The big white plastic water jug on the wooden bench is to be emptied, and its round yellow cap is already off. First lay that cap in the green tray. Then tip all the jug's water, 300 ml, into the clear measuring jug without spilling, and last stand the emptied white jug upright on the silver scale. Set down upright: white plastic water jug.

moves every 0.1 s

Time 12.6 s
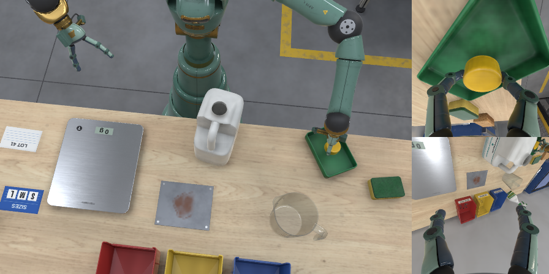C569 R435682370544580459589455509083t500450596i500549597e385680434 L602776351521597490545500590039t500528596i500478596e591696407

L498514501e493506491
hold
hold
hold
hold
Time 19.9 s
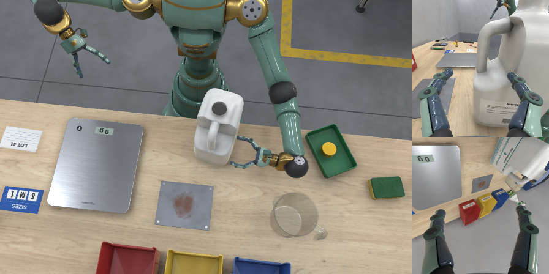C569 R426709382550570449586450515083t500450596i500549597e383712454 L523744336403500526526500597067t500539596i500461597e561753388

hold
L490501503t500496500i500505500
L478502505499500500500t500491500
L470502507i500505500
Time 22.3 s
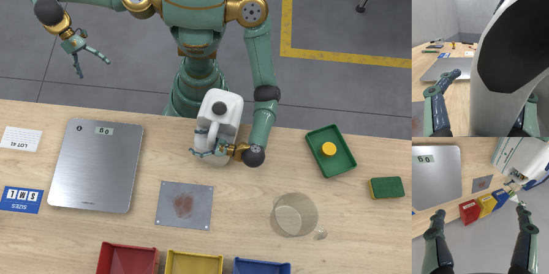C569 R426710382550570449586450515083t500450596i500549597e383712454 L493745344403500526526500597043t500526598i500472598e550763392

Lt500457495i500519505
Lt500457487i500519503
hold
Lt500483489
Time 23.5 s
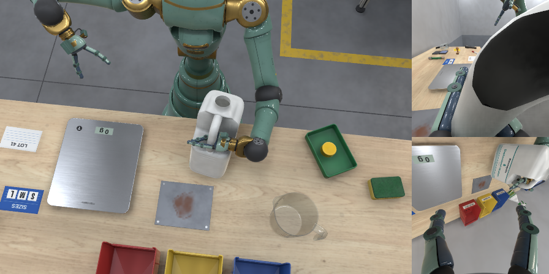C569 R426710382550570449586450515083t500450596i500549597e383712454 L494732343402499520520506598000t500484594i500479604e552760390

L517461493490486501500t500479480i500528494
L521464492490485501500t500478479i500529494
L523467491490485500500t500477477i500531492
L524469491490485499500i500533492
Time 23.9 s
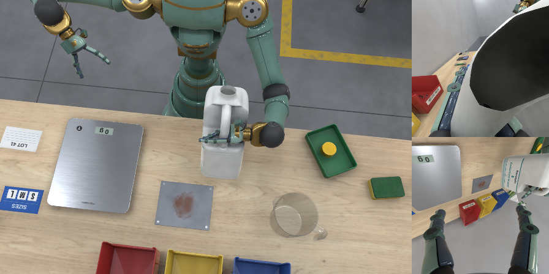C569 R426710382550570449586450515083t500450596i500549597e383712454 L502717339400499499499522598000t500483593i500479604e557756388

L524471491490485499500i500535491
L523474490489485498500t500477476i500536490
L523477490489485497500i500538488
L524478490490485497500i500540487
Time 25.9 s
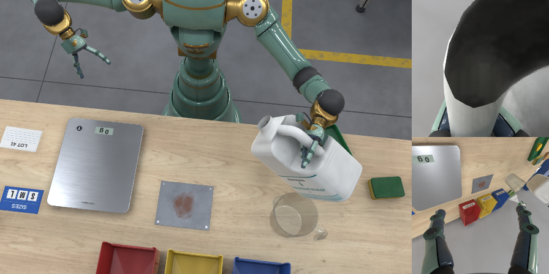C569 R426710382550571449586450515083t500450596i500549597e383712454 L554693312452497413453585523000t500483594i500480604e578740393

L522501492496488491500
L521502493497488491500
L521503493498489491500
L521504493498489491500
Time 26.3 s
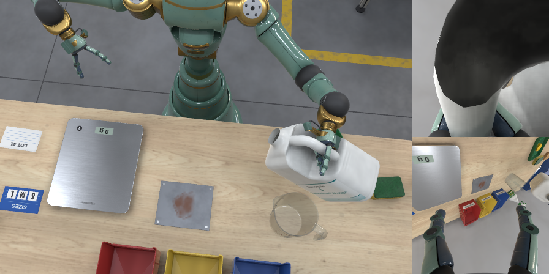C569 R426710382550571449586450515083t500450596i500549597e383712454 L564694308467498406461591511000t500483594i500480604e579740394

L521504493498489491500
L520504494498489492500
L520504494498489492500
L520505493499490491500
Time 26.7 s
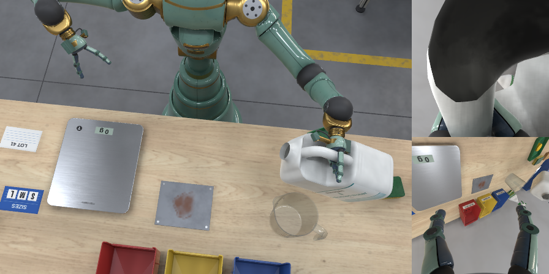C569 R426710382550571449586450515083t500450596i500549597e383712454 L574697305483497401470595502000t500483594i500480604e580740395

L519505494500490491500t500475472
L519506495500490492500
L519507495500490492500
L519507495501490492500i500543482
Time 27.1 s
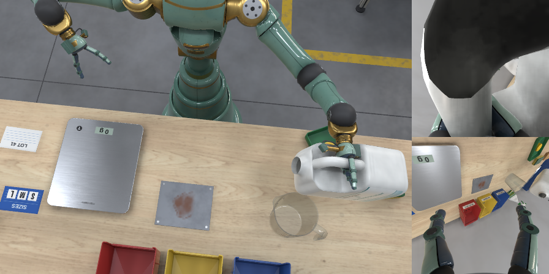C569 R426710382550571449586450515083t500450596i500549597e383712454 L583700302498497400481598497000t500483594i500481604e580740395

L518506495501490491500
L518506495501490491500
L517507495502491492500i500543482
L516508496502491493500
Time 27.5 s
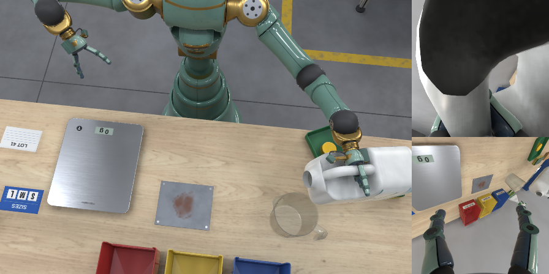C569 R426710382550571449586450515083t500450596i500549597e383712454 L591704299512497401493600497000t500484594i500481604e580740394

L515508496502491493500t500475471
L513508496502491492500
L511507497502491492500
L508508498502491493500
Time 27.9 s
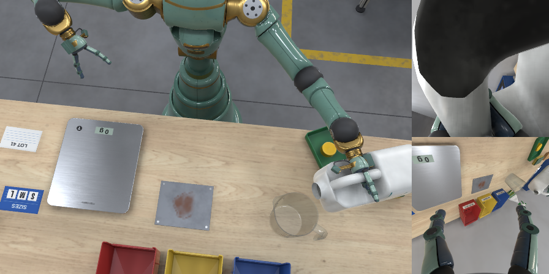C569 R426710382550571449586450515083t500450596i500549597e383712454 L598709297525497403503600498000t500483594i500481604e578740393

L505507498502492494500
L501505499503493494500
L499503500503495496500
hold
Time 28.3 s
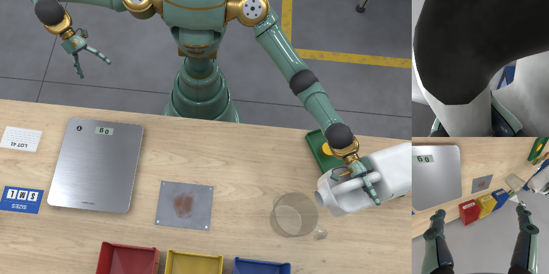C569 R426710382550571449586450515083t500450596i500549597e383712454 L599712296534497406511599501000t500483594i500481604e575742391

L499499501501499499500
L500497502
hold
hold
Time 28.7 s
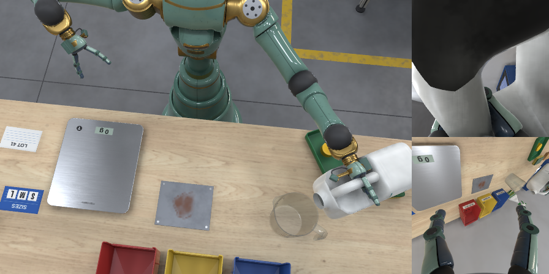C569 R426710382550571449586450515083t500450596i500549597e383712454 L599712295535497406511599501000t500484594i500481604e574743391

hold
Lt500475472
hold
hold
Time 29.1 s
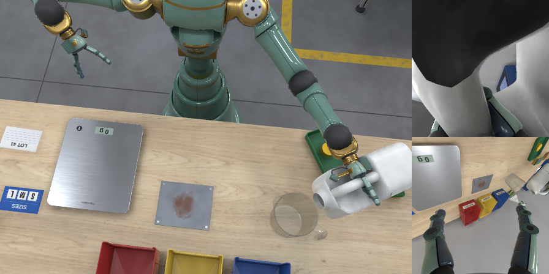C569 R426710382550571449586450515083t500450596i500549597e383712454 L599712295535497406511599501000t500484594i500481604e574743391

hold
hold
hold
hold
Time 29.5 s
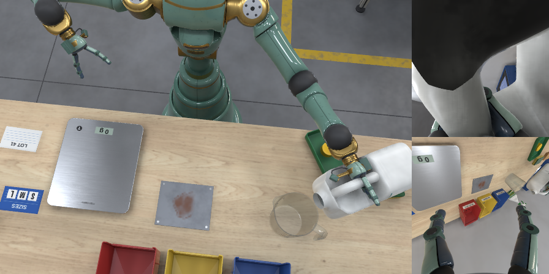C569 R426710382550571449586450515083t500450596i500549597e383712454 L599712295535497406511599501000t500484594i500481604e574743391

hold
hold
hold
hold
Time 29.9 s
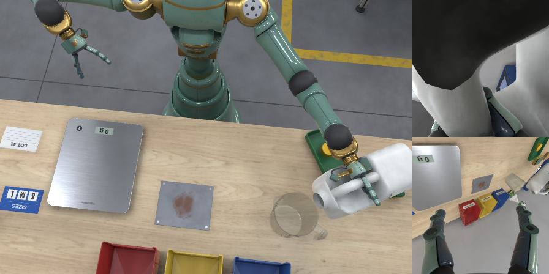C569 R426710382550571449586450515083t500450596i500549597e383712454 L599712295535497406511599501000t500484594i500481604e574743391

hold
hold
hold
hold
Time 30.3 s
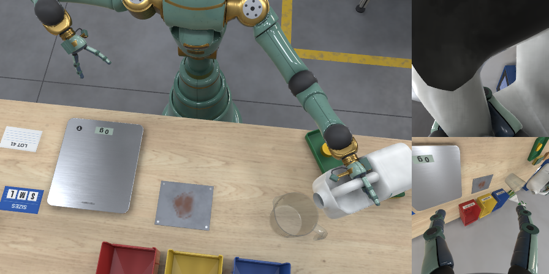C569 R426710382550571449586450515083t500450596i500549597e383712454 L599712295535497406511599501000t500484594i500481604e574743391

hold
hold
hold
Lt500475473
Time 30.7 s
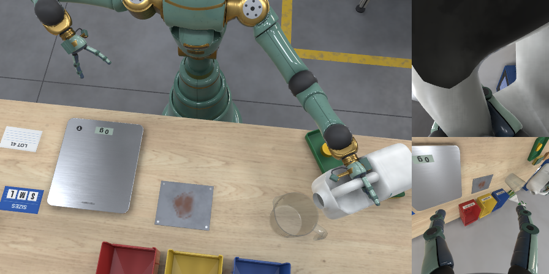C569 R426710382550571449586450515083t500450596i500549597e383712454 L599712295535497406511599501000t500484594i500481604e574743391

hold
hold
hold
hold
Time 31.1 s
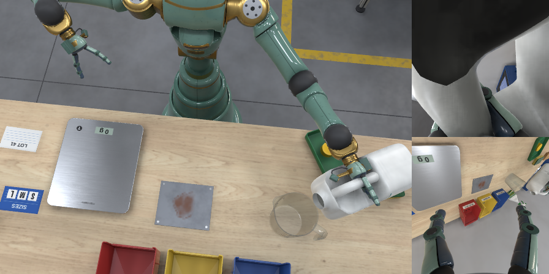C569 R426710382550571449586450515083t500450596i500549597e383712454 L599712295535497406511599501000t500484594i500481604e574743391

hold
hold
L498498500502501497500t500475472
L496497499503501494500
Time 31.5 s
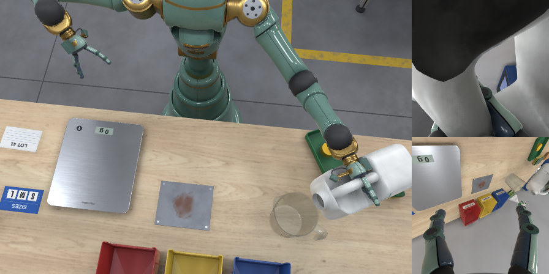C569 R426710382550571449586450515083t500450596i500549597e383712454 L599712295535497406512599501000t500484594i500481604e574742391

L496496499504501492500
L496496500504501492500
L495497500503501493500
L495497499503501493500
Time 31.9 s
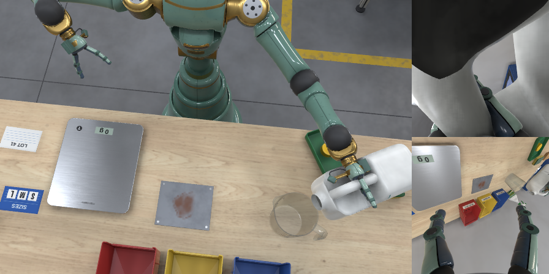C569 R426710382550571449586450515083t500450596i500549597e383712454 L597711294533497406522597505000t500484594i500481604e575741391

L495497498504502492500
L495497498504502492500
L495497499503501492500
L494496499503501492500
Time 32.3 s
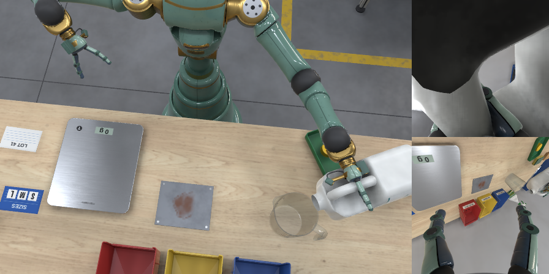C569 R426710382550571449586450515083t500450596i500549597e383712454 L596711293531497405533594508000t500484594i500481604e575739390

L494496499503502493500
L494497499503502493500t500475473
L494498498503501492500
L493498498503501492500
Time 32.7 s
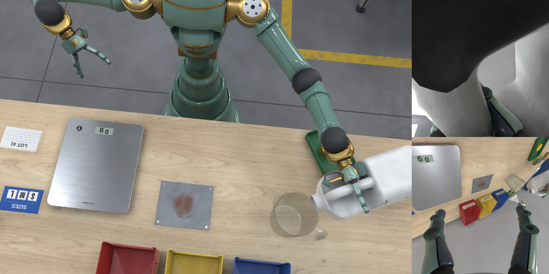C569 R426710382550571449586450515083t500450596i500549597e383712454 L593710291528497404542590510000t500484594i500481604e576738390

L494497499503502493500
L494497499503502493500
L494498499503501492500
L493498499503501492500
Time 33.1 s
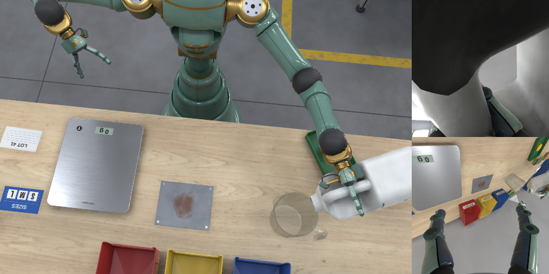C569 R426710382550571449586450515083t500450596i500549597e383712454 L591710290526497403551585512000t500484594i500481604e576736389

L493498499503502493500
L493498499503502493500
L493497499503502492500
L492497499502502492500
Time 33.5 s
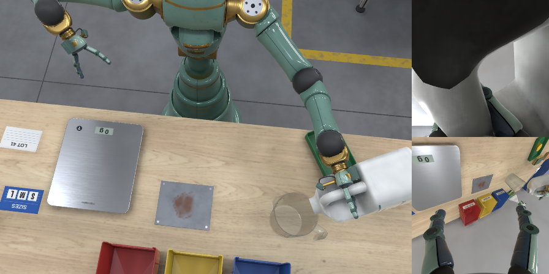C569 R426710382550571449586450515083t500450596i500549597e383712454 L588710288523498403560579513000t500484594i500481604e576735389

L492499499502501493500
L492500499503501494500
L492499499503502494500
L492499500502502493500
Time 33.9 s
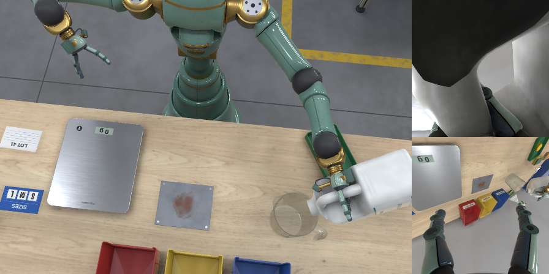C569 R426710382550571449586450515083t500450596i500549597e383712454 L585710287521498402567573513000t500484594i500481604e575734388

L493500500502501493500
L493500500502501494500
L493499499502501494500
L493499499502502494500
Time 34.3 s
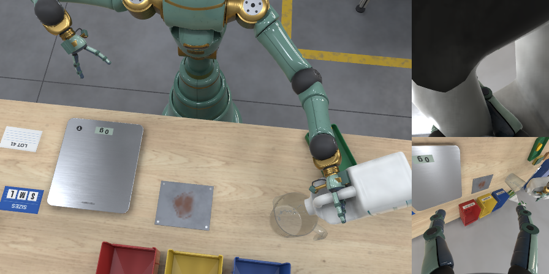C569 R426710382550571449586450515083t500450596i500549597e383712454 L582711286519498402573567513000t500484594i500481604e574734388

L493499500502502495500
L494499501502501495500
L494499501502501494500
L493499501502501494500
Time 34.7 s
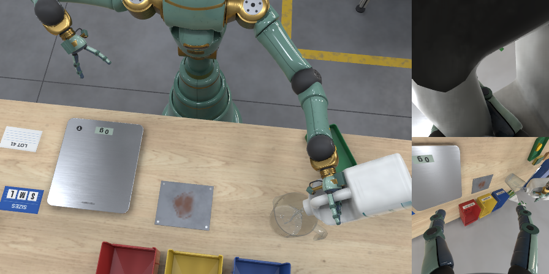C569 R426710382550571449586450515083t500450596i500549597e383712454 L579711285517498401578561512000t500484594i500481604e574733387

L493499501502501494500
L493499500501501495500
L493499500501501495500
L493499500502502494500
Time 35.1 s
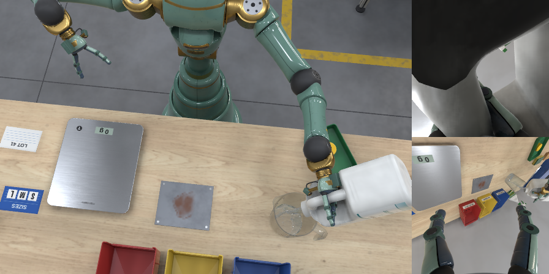C569 R426710382550571449586450515083t500450596i500549597e383712454 L576712285515498401582556511000t500484594i500481604e574733387

L493499501502502494500
L494499501502501494500
L493500501502501494500
L493499501501501494500
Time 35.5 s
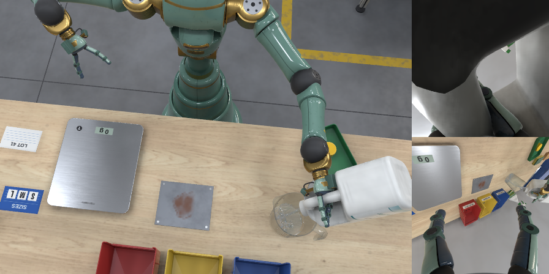C569 R426710382550571449586450515083t500450596i500549597e383712454 L574712284513499401586550510000t500484594i500481604e573733387

L493499501501501494500
L493499501502501495500
L493499501502501495500
L493499501501501494500
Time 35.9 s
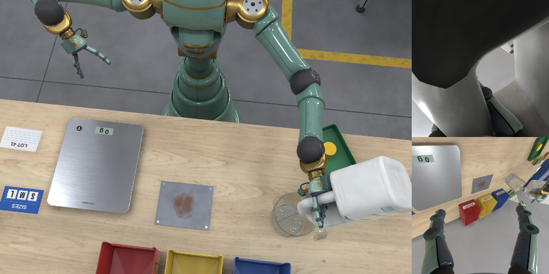C569 R426710382550571449586450515083t500450596i500549597e383712454 L571712284511499401589544510000t500484594i500481604e573733386

L493498501501501494500t500475474
L493499501501501494500
L493499501501502494500
L492499501501502494500
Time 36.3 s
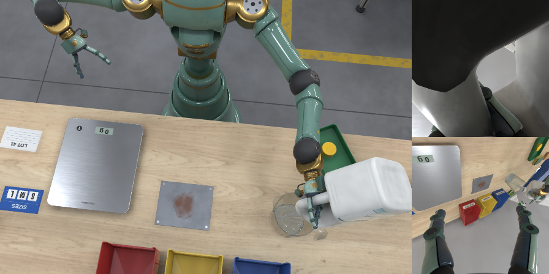C569 R426710382550571449586450515083t500450596i500549597e383712454 L568712283509499400593537508000t500485594i500482604e573732386

L493499501501501494500
L493500501502501494500
L493500500502501495500t500475473
L493500500501501495500
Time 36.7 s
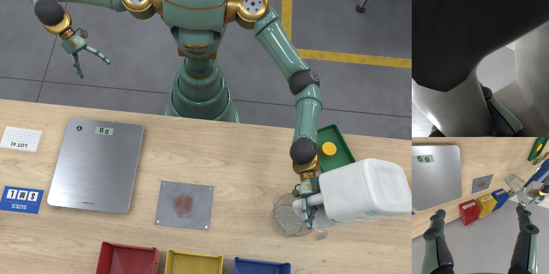C569 R426710382550570449586450515083t500450596i500549597e383712454 L565713283507499400595530507000t500484594i500482604e572732385

L493500501501501494500
L492500502501501494500
L492499502501502494500
L491500502501502493500
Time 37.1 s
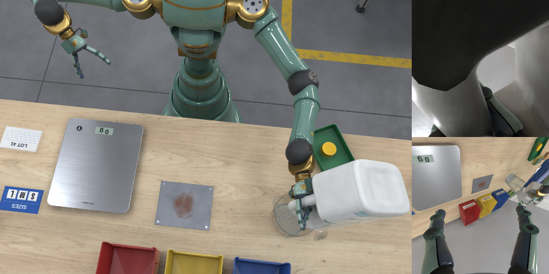C569 R426710382550570449586450515083t500450596i500549597e383712454 L561713282505500400597523505000t500484594i500482604e571732385

L491500502501502492500
L490500502501502492500
L489501502500502492500
L489503502501502491500
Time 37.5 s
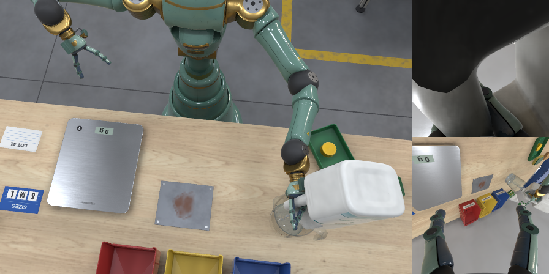C569 R426710382550570449586450515083t500450596i500549597e383712454 L557714282502499400599512502000t500484594i500482604e571731385

L489503502501502490500
L489502502500502491500
L489503502500502491500
L489503502501502491500
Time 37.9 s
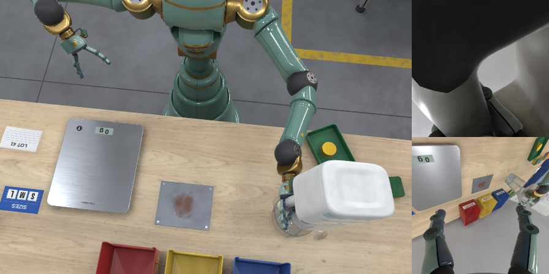C569 R426710382550570449586450515083t500450596i500549597e383712454 L552716282499500400600499499000t500484594i500482604e570732384

L489503502501502491500
L490502503500502492500
L494501503500501494500
L498500502
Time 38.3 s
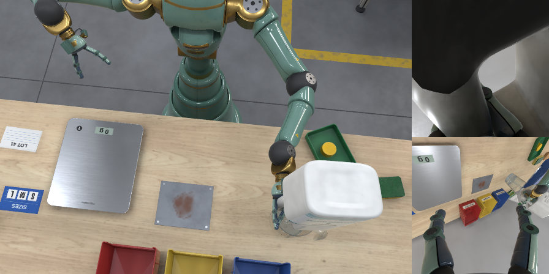C569 R426710382550570449586450515083t500450596i500549597e383712454 L548717283497500400599489497000t500484594i500482604e570732384

hold
hold
hold
hold
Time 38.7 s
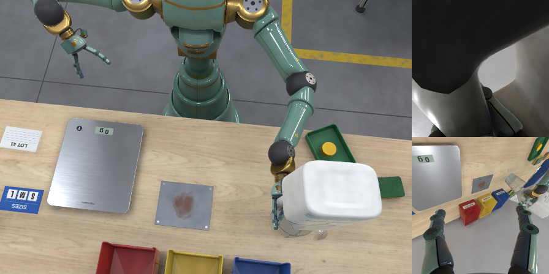C569 R426710382550570449586450515083t500450596i500549597e383712454 L548717283497500400599489497000t500484594i500482604e570732384

hold
hold
hold
hold
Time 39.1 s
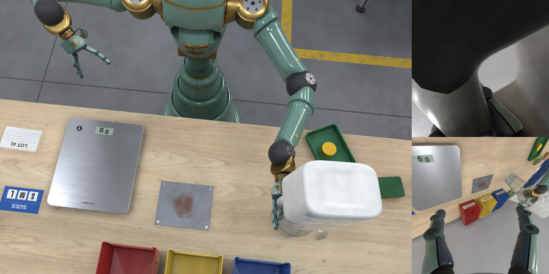C569 R426710382550570449586450515083t500450596i500549597e383712454 L548717283497500400599489497000t500484594i500482604e570732384

hold
hold
Lt500476474
hold
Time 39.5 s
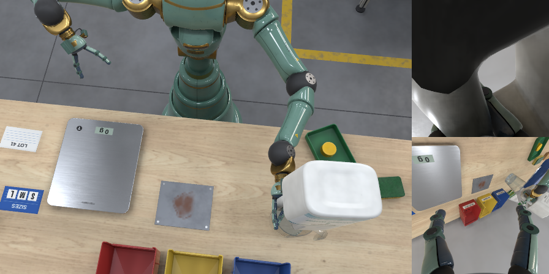C569 R426710382550570449586450515083t500450596i500549597e383712454 L548717283497500400599489497000t500484594i500482604e570732384

hold
hold
hold
hold
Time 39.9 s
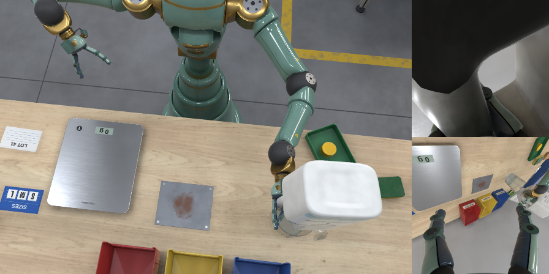C569 R426710382550570449586450515083t500450596i500549597e383712454 L548717283497500400599489497000t500484594i500482604e570732384

hold
hold
L509494501501500506500
L518489501501500513500
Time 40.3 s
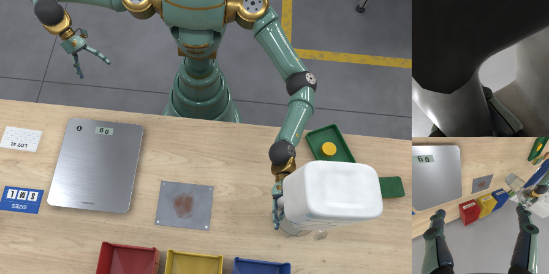C569 R426710382550570449586450515083t500450596i500549597e383712454 L549716283497500400600493497000t500484594i500482604e570731384

L526486502501500519500
L529485502501500522500
L532486501501500523500
L532488500501500523500
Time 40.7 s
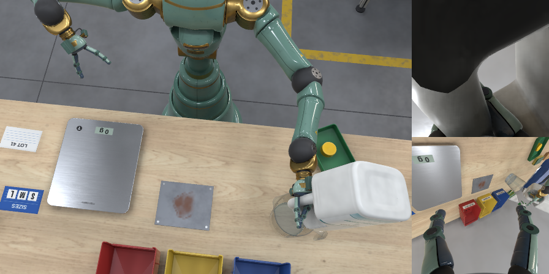C569 R426710382550570449586450515083t500450596i500549597e383712454 L561711283497500400597525497000t500484594i500482604e574728386

L533488500501500524500
L533489501501500524500
L534486502501500523500t500476475
L534480504501500522500
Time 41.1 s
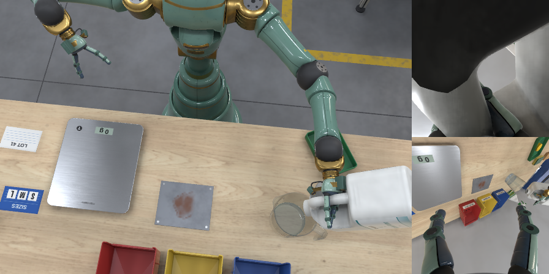C569 R426710382550571449586450515083t500450596i500549597e383712454 L576706282497499400581558497000t500484594i500482604e576723387

L523465512501501523500
L508453521501502524500
L492452529501503524500
L479456534502503523500e515490514
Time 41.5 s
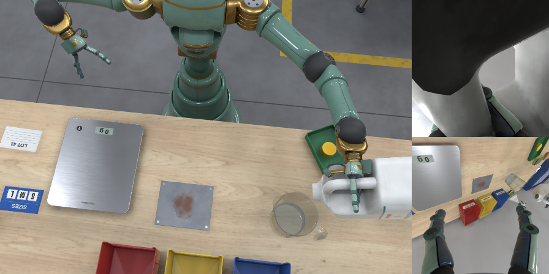C569 R426710382550571449586450515083t500450596i500549597e383712454 L581689290495498400555584495000t500484594i500482604e580716390

L469463537502503523500
L463470537502504524500
L458478536503504524500
L454484535503503523500
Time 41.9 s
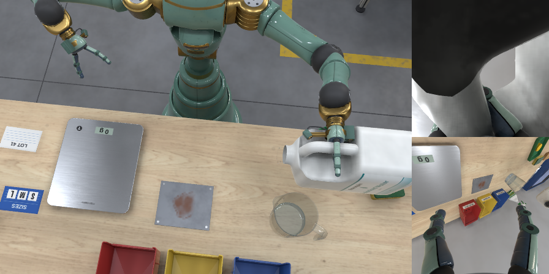C569 R426710382550571449586450515083t500450596i500549597e383712454 L565675305490498401521598496000t500484594i500482604e585715395

L451491534503503523500
L448496533503504522500
L446500531503504521500e489503489
L445502529504503521500
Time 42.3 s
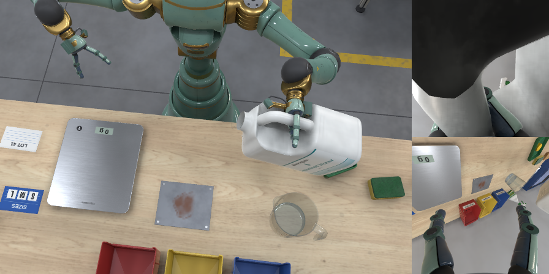C569 R426710382550570449586450515083t500450596i500549597e383712454 L542674318486497401488599499000t500484594i500482604e582717392

L444506525504503521500
L445510522504504520500
L445512520504504520500e468507478
L445515518505503520500
